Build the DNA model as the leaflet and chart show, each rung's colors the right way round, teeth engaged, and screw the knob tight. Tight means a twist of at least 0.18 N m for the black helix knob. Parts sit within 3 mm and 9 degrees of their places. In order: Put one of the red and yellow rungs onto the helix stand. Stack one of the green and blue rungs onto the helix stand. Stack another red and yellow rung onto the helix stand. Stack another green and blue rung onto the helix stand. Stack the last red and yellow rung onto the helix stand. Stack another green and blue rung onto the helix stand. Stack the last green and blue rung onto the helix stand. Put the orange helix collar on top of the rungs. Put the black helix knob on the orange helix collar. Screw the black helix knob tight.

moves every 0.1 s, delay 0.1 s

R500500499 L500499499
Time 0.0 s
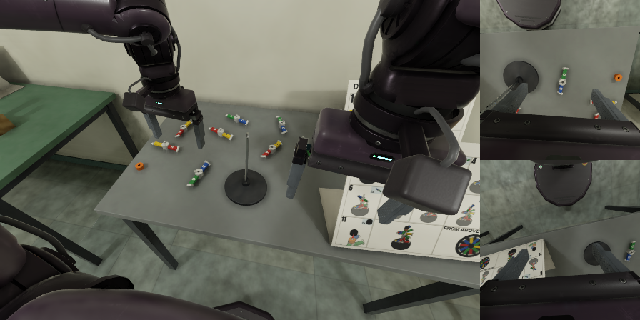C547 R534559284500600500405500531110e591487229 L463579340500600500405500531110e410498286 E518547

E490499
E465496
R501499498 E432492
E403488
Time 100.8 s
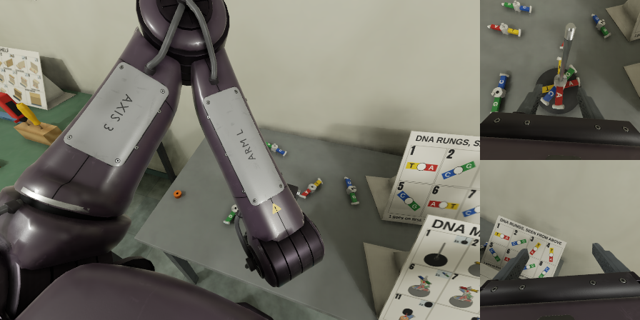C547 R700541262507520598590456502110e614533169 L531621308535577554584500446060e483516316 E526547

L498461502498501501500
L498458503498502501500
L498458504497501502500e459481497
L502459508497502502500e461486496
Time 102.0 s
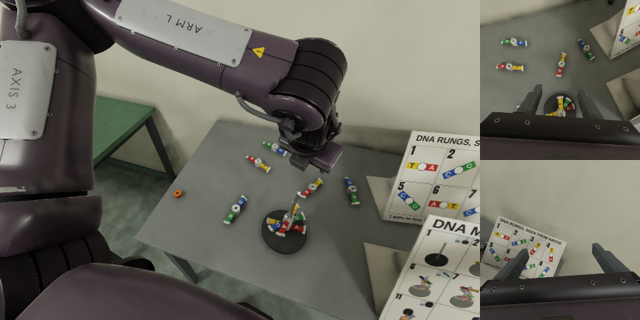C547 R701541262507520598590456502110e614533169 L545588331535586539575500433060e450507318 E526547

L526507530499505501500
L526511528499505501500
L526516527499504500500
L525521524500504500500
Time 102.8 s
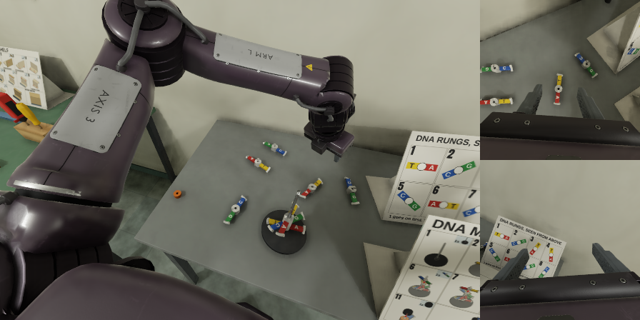C547 R700541262507520598590456502110e614533169 L566605353536588531566500424060e468520323 E526547

L502542500e513522505
L499544498
L499542498
L498536499
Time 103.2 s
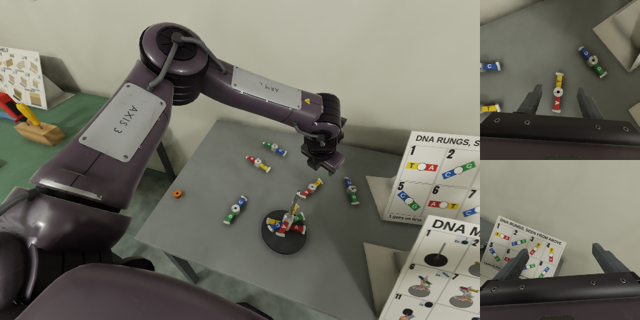C547 R700541262507520598590456502110e614533169 L568624354536588531565500424060e474529325 E526547

L499529499
L499522499
L499515499
L498507499
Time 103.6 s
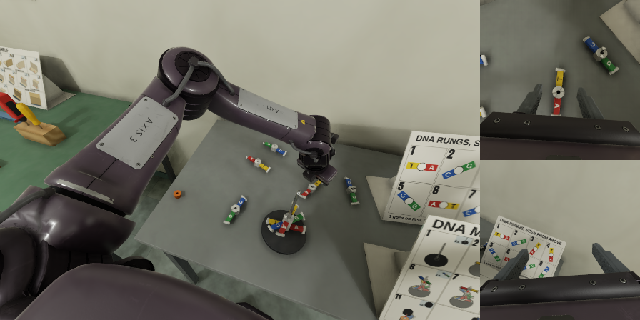C547 R700541262507520598590456502110e614533169 L568636354537588531565500424060e477537327 E526547

L498502499
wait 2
L499499500
L499500500
L499503500
L499508500
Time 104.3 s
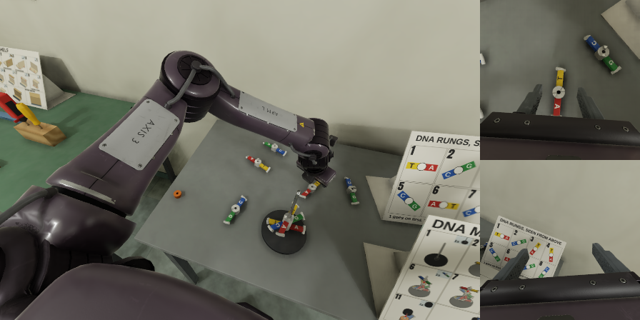C547 R700541262507520598590456502110e614533169 L568637354537588531565500424060e477539327 E526547

L499513500
L499517500500501500500
L498519500e501521502
L499518501e502520501
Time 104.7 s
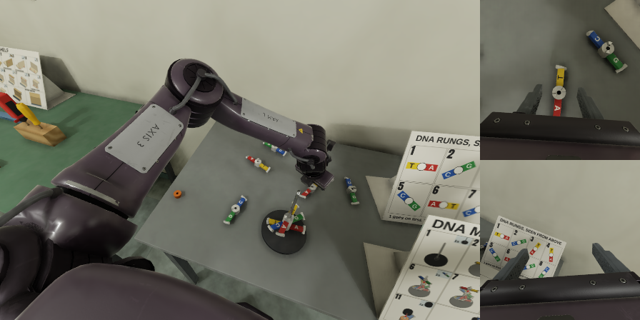C547 R700541262507520598590456502110e614533169 L568643355537588531565500424060e478542327 E526547

L498516500
L499512500
L499510499
L499506500
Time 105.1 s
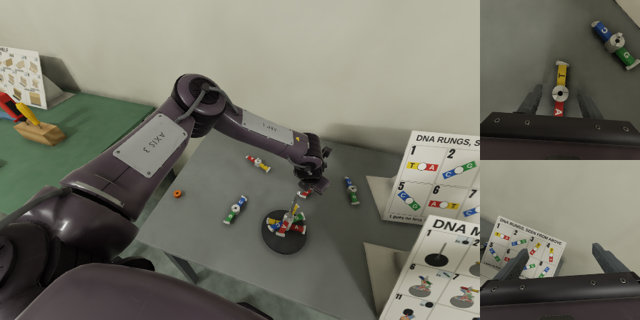C547 R700540262507520598590456502110e614533169 L568650355537588531565500424060e479548327 E526547

L499502500500501499500
hold
L498500499500500500500
L499500499500500500460
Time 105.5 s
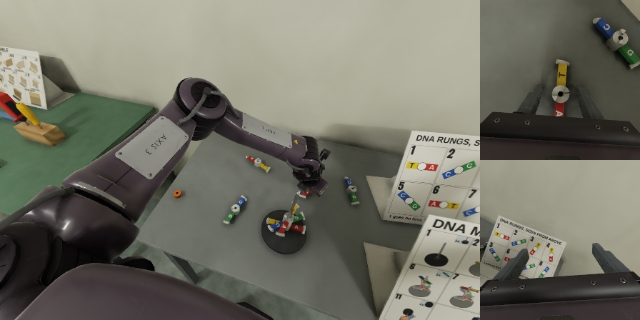C547 R700540262507520598590456502110e614533169 L568652355538587531564499423060e479550327 E526547

L499499499500500500460
L499499500500500500460
hold
L498499499500500500460
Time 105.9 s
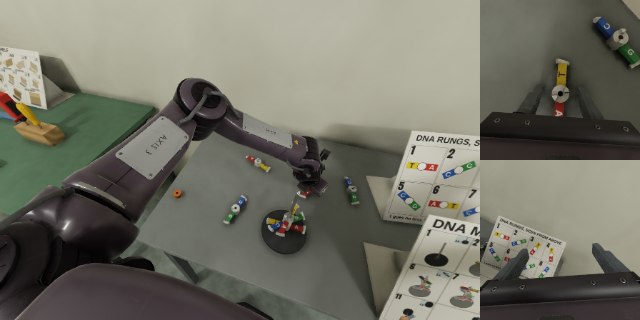C547 R700540262507520598590456502110e614533169 L568652355537588531564500423055e479550327 E526547

L498499499500500500460
hold
hold
hold
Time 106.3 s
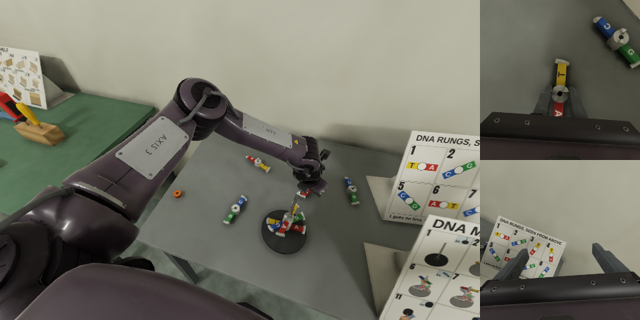C547 R700540262507520598590456502110e614533169 L568652355537588531564500423027e479550327 E526547

hold
L499489500
L500479500
L500467501
L499459501
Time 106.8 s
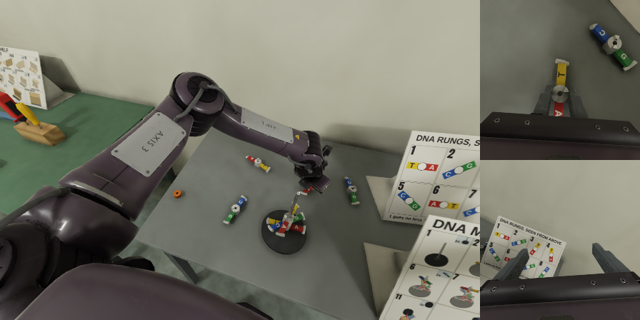C547 R700540262507520598590456502110e614533169 L568646355537588531564500423027e478547327 E526547

L498455501500498500500
L498456499500496500500
L496456498500494500500
L494457496500492500500e500475494
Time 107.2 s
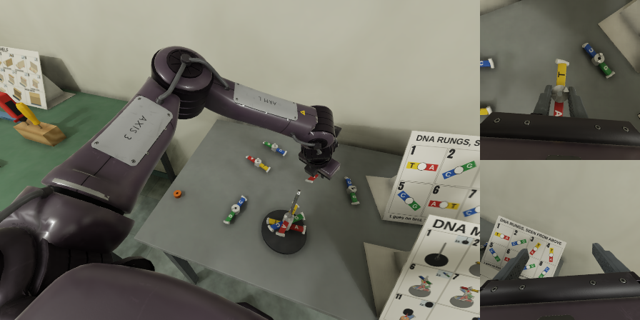C547 R700540262507520598590456502110e614533169 L568627355536587532567499426027e475537327 E526547

L493457494500489500500
L492458493500486500500
L490460492500485500500
L489462491500484501500
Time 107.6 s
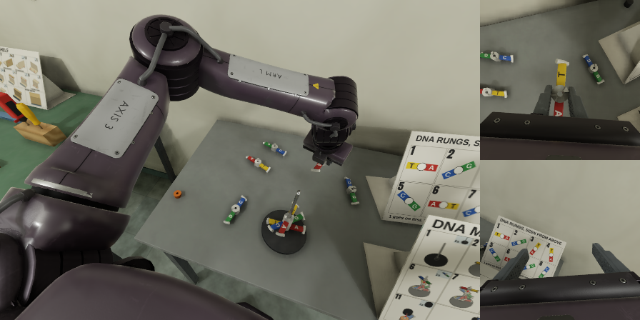C547 R700541262507520598590456502110e614533169 L565609353530587538579499439027e473527325 E526547

L487467488500483501500
L485472485500482500500
L482476483500482500500e508478485
L480479481500482500500e509471479
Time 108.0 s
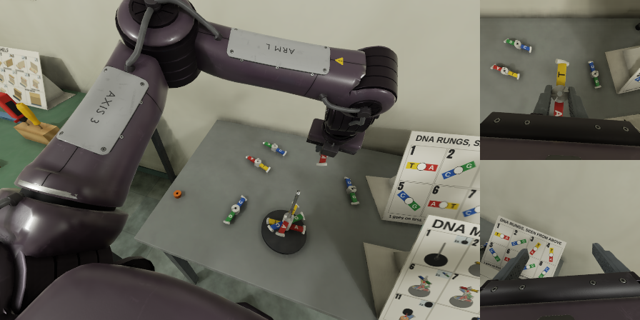C547 R700541262507520598590456502110e614533169 L560595347519587545592499462027e474519321 E526547

L478482477500483501500e508471477
L477485474500483501500e507473477
L475490471500483500500e505474476
L473496467500485500500e504476476
